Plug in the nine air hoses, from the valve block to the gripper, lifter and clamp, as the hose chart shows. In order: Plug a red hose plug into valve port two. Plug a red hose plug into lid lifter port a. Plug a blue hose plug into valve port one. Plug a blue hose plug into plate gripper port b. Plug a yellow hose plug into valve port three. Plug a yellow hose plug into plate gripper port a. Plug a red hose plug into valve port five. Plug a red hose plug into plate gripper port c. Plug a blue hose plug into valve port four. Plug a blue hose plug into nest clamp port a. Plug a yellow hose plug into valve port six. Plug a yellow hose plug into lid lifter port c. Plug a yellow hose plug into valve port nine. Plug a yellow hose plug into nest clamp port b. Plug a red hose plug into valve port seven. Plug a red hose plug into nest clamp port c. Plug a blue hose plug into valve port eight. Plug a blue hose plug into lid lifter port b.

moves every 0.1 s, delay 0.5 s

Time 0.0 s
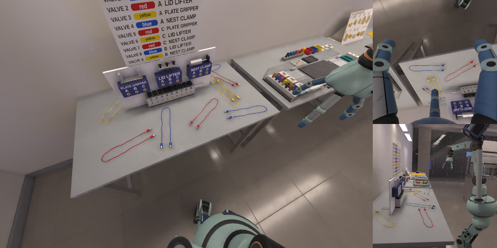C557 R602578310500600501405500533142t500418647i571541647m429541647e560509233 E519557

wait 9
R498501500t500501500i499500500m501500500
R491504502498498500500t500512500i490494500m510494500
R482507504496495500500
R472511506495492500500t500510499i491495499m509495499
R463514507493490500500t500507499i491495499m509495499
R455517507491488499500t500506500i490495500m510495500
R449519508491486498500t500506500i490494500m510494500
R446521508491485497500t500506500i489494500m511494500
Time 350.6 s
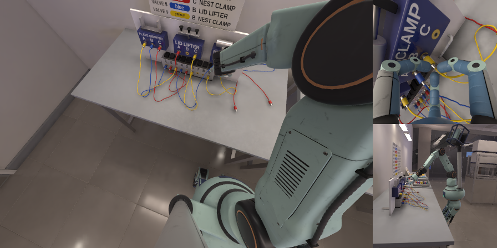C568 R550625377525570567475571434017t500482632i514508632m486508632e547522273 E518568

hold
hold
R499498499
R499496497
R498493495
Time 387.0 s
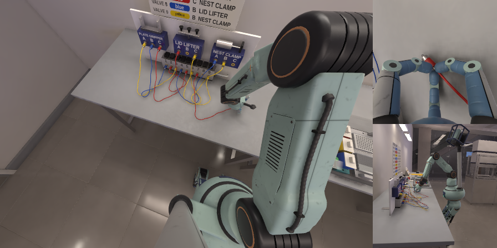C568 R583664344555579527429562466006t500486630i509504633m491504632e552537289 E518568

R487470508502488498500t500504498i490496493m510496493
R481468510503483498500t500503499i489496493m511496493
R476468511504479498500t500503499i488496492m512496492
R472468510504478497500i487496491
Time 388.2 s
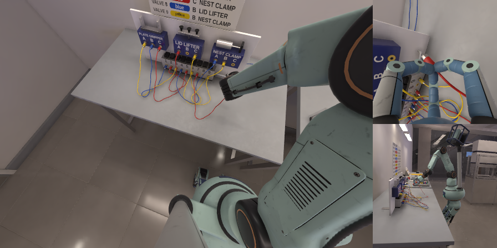C568 R562631353534570562463571440001t500491630i508502633m492502633e550517266 E518568

R505501513
R502500506i484494488
hold
Rt500506496
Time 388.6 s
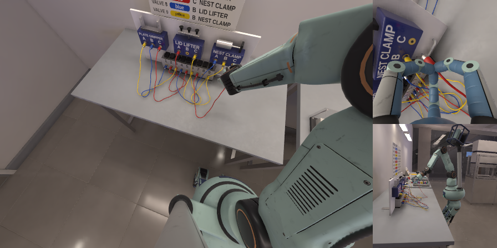C568 R557626362524568569478573435001t500492630i508502633m492502633e551515263 E518568

hold
hold
R501499502501501500500
R502499505502503499500
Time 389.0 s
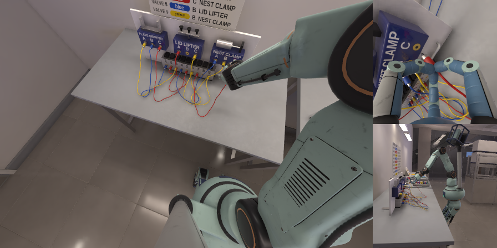C568 R559626367524568569478573436001t500492630i508502634m492502633e551518267 E518568

R502499506502503499500
R502499505502503499500
R503499505
R503499505
R502499506
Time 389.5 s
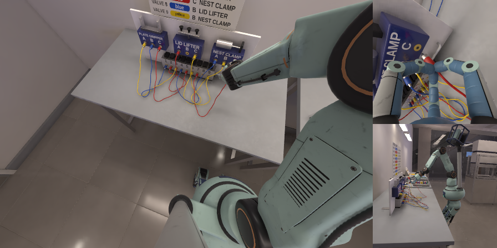C568 R559626367525567570477574437001t500492630i508502634m492502633e551518267 E518568

R502500506
R502500506
R502500506
R502500507
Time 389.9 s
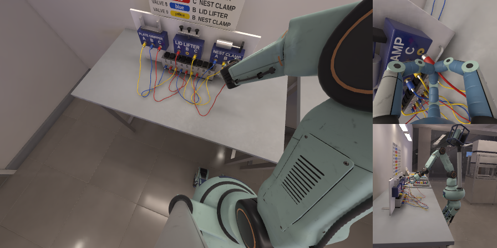C568 R560625370528565570476576439001t500492630i508502634m492502633e551519269 E518568

R503500509
R504500512
R505500514
R505500514
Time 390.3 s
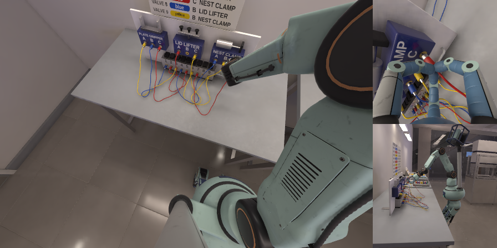C568 R561625372528565570476576439001t500492630i508502634m492502633e551520270 E518568

R506500515
hold
hold
R505500510
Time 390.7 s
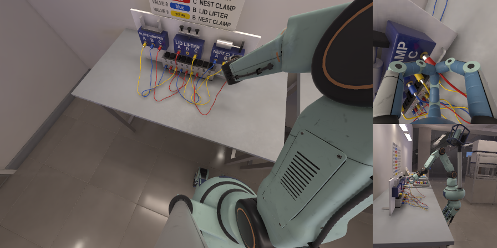C568 R561625374528566570476576439001t500494629i508505633m491504633e551520272 E518568

R503500506
R502500503
R502500501
R502500501t500503498
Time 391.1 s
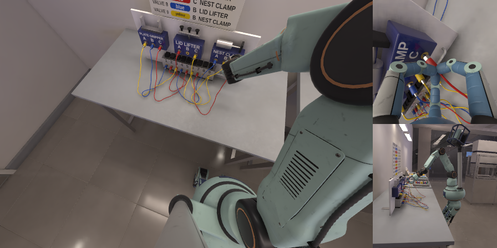C568 R561625374528566570476575439002t500495628i508507632m491506633e552521273 E518568

hold
hold
R500500499
R499500496
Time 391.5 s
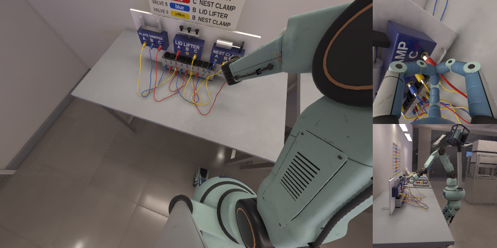C568 R561625373528565570476576439001t500494629i508505633m491504633e551520271 E518568

R497501492
R496500490
R497499490
R498499491
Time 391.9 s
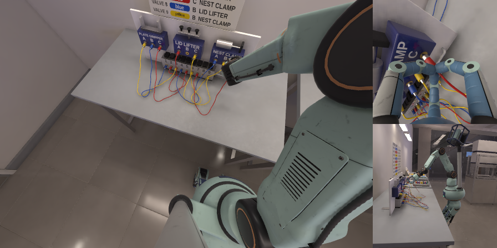C568 R561625372528565570476576439000t500493630i508504633m491503634e551520271 E518568

R498500493
R498501495
hold
hold
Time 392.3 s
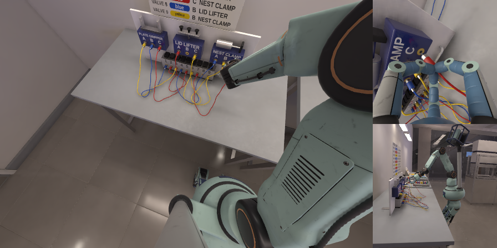C568 R560625369528565570476576439000t500493630i508503634m491502634e551519269 E518568

hold
R501500502497499501500
R502500504495497502500
R503499506494496502500
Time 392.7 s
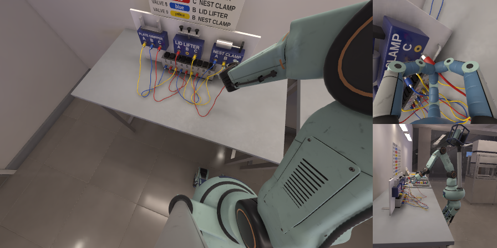C568 R559625366528565570476576439000t500493630i508503634m491502634e550518267 E518568

R503499506494496502500
R502500506494496502500
R502500505495497502500
R501499506497498501500
R501499506
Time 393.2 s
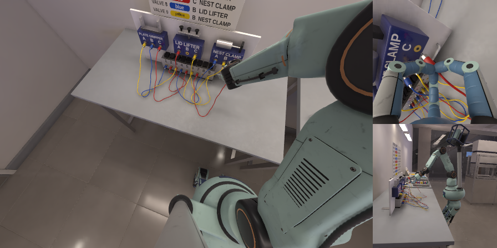C568 R559626367526568568476573436000t500493630i508503634m491502634e551518267 E518568

R502501505
R502500506
R502500506
R503500506
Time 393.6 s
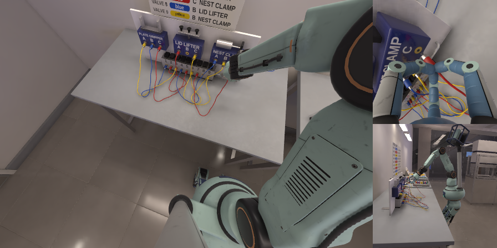C568 R560626369520575564478567429000t500493630i508503634m491502634e553518268 E518568

R503499508
R504499510
R504500511
R504501511
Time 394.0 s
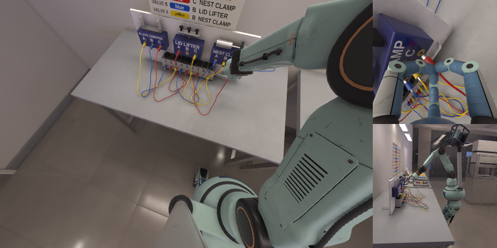C568 R561626372519575563478566428000t500493630i508503634m491502634e553519269 E518568

R504502511
R504500510
R504501510
hold
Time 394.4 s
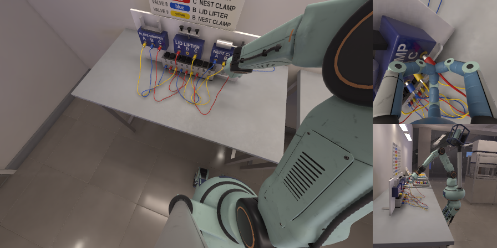C568 R561625374519575563478566428000t500493630i507504634m491503634e554520271 E518568

R502502505
R501502501
R500501499
R499501497
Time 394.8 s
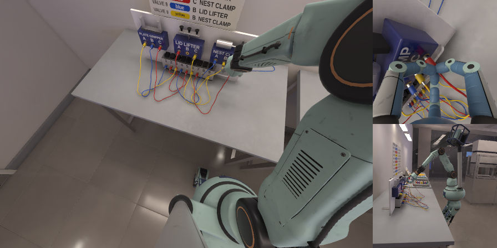C568 R562625376519575563478566428001t500494629i508505633m491505634e554520272 E518568

R499501497
hold
hold
Rt500506496
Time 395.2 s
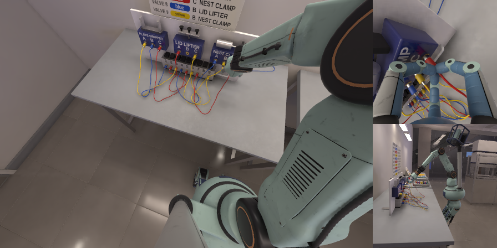C568 R562625375519575563479566428000t500494629i507505633m491504634e554520271 E518568

hold
R500500499t500502498i490496491m511497491
Rt500494501i501503496m500503496
Rt500488503i509507499m492508499
